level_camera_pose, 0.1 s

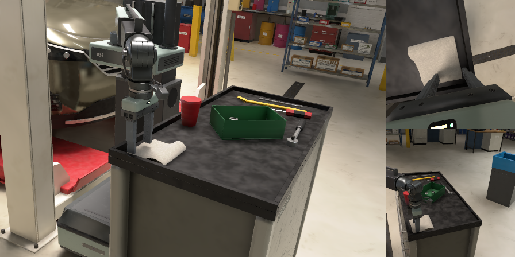R -110 439 967, 2 100 4, -45 4 -89, 68. Camera 1414, 3 36 93, 100 -9 0
R472610492502600504455504411068

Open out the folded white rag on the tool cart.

R473611492
